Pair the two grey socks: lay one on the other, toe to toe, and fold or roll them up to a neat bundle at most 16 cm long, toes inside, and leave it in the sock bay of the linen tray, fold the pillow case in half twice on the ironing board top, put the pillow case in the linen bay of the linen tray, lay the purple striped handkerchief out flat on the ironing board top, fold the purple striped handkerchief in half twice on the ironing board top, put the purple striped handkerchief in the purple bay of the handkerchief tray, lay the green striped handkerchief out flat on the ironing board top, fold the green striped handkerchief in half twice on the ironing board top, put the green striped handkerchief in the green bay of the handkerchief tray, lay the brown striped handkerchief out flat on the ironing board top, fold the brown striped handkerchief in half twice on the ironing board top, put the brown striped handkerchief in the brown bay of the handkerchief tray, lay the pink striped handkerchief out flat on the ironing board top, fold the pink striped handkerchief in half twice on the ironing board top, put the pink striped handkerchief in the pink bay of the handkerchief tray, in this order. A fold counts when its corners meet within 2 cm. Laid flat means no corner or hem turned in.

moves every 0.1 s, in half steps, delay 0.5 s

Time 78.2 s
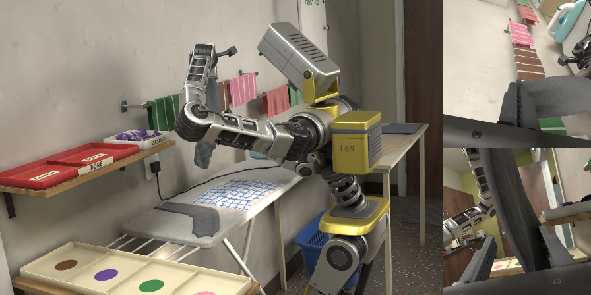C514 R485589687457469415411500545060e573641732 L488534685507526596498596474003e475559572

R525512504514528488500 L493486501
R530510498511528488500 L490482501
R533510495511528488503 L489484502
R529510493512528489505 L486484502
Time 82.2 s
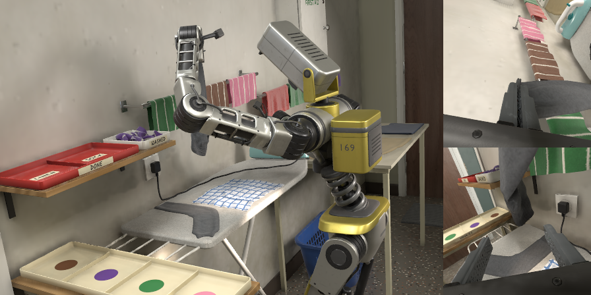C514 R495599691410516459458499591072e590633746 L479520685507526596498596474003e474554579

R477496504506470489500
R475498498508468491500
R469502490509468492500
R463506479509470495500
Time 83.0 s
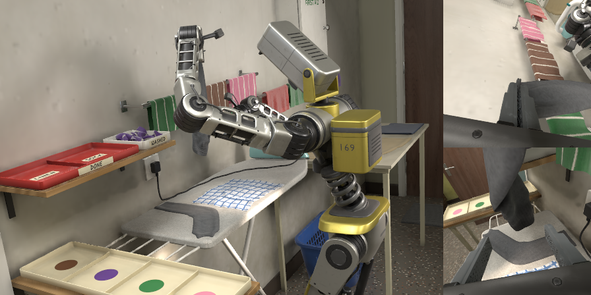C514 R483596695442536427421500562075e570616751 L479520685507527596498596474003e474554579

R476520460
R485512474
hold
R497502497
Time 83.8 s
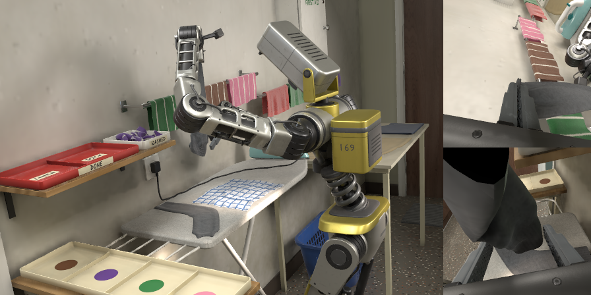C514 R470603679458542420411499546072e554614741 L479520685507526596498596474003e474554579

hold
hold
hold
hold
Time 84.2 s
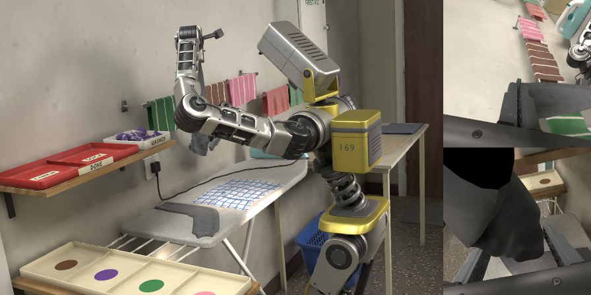C514 R470603679458542420411499546072e554614741 L479520685507526596498596474003e474554579

hold
hold
R505498509
R512496516499502498503
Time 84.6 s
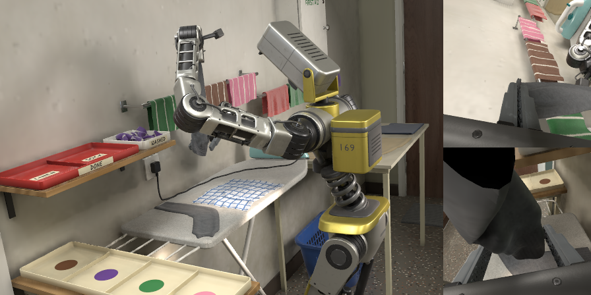C514 R470603679458542420411499546072e554614741 L479520685507526596498596474003e474554579

R516492524
R518490527500502500495
R521488527500504500500
R524490527500506500472
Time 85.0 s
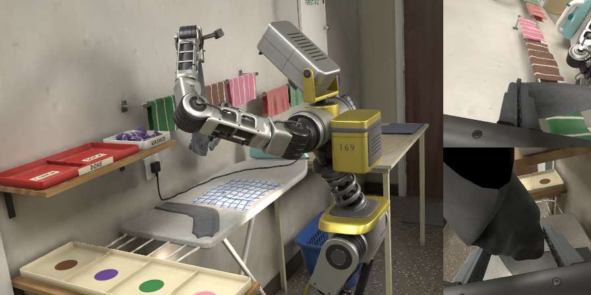C514 R470603679458542420411499546072e554614742 L479520685507526596498596474003e474554579

R526494517500510500500
R524500506499512498490
R513504494499510498484
R501508486500506500500
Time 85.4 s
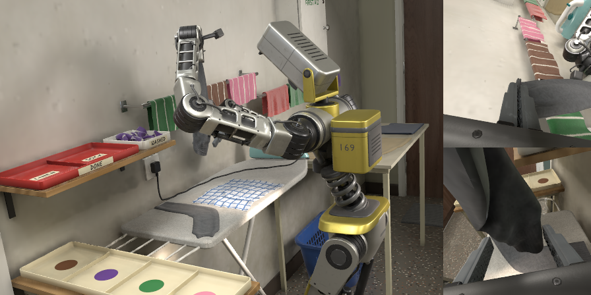C514 R474600685456542421412500548070e558614745 L479520685507526596498596474003e474554579

R490514477
R482516471
R479516470
R479516470
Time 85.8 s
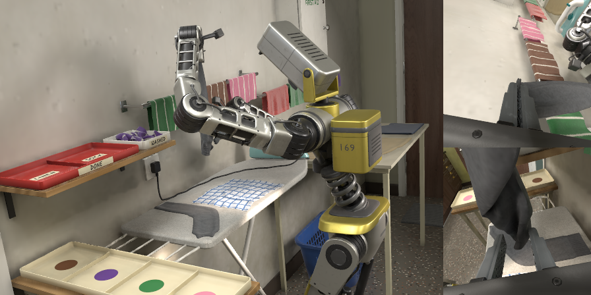C514 R479600687450542424417501555027e564615749 L479520685507526596498596474003e474554579

R484514476
R493510483
R498506491
hold
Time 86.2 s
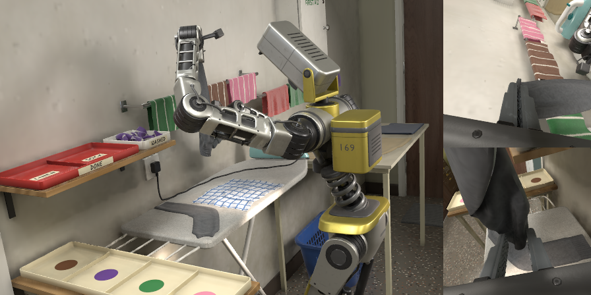C514 R476603681450542425417500556027e561617746 L479520685507527596498596474003e474554579

hold
hold
hold
hold
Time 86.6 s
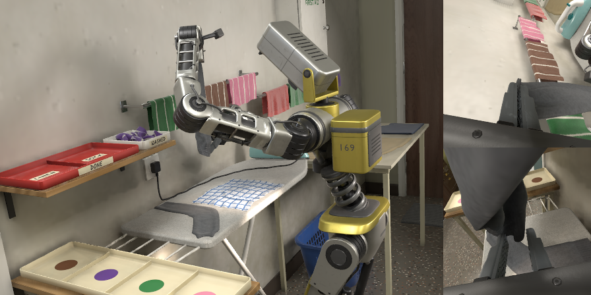C514 R474606677450542425417501556027e559618744 L479520685507526596498596474003e474554579

hold
hold
hold
hold
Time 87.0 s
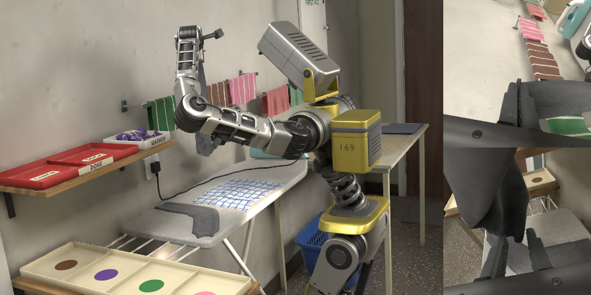C514 R474606677449542425417500556027e559618744 L479520685507526596498596474003e474554579

hold
hold
hold
R501498502500502500503
R511494512498506501500
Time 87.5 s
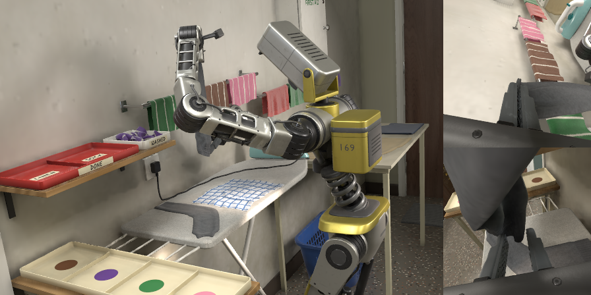C514 R474606677449542425417500556027e559618744 L479520685507526596498596474003e474554579

R520488525498508501504
R530484535497512503500
R537482539497516503508
R539482538495520504500
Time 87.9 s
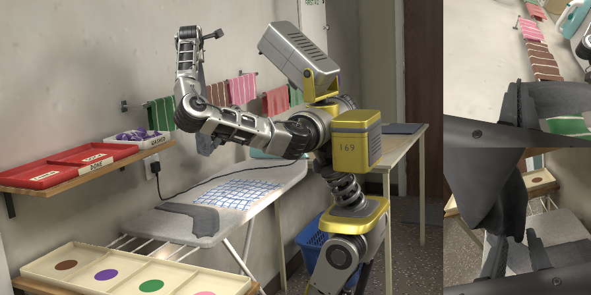C514 R474605677449542425417500556030e559617744 L479520685507526596498596474003e474554579

R534484529497526505507
R529492512498530504500 L497500500
R524498497497530503508 L496498501
R520502490495532504500 L491500502
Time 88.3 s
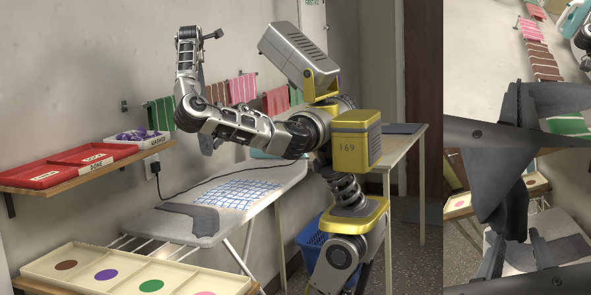C514 R480602684441540429423500564042e568618749 L479520685507526596498596474003e474554579

R519502491497532505508 L490500504
R517500493498532504500 L491500502
R516498494497532503507 L491500502
R509498495497534503500 L489500502
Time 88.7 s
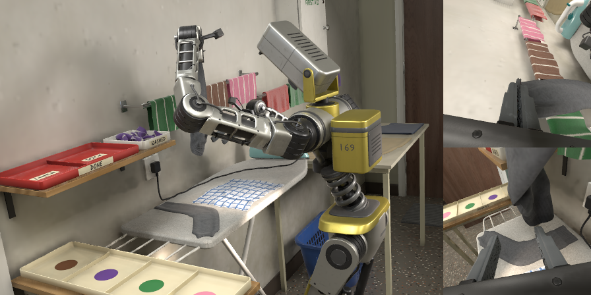C514 R487600687426536443439499579057e578619753 L478520685507526596498596474003e474554579

R500500497498534504505 L487500503
R492502491500532506500 L489500502
R488502486500530506506e451506469 L490498501
R491500487500520503500e457434527 L489498499
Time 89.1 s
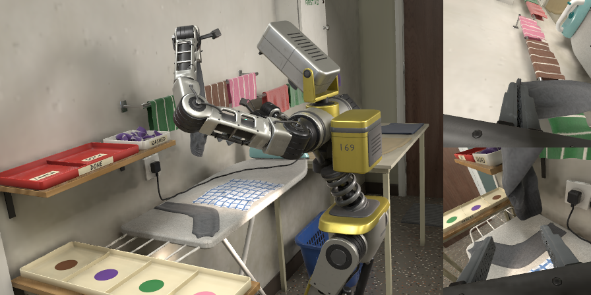C514 R491600686413532462460499592072e578624750 L476520686507527596498596474003e474555580

R495500497498510501500e478406554 L487500501
R497502505500504500500 L491500502
L496500501
R500500500
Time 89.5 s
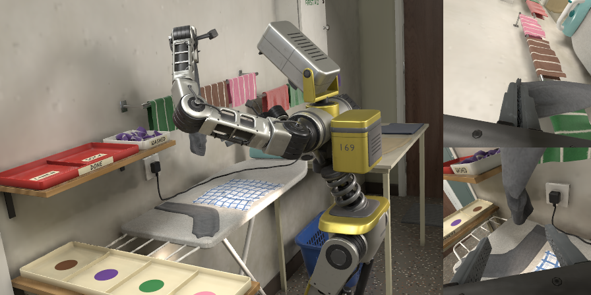C514 R490600684405528485484500599083e569629742 L474520686507527596498596474003e473555581

hold
hold
hold
hold
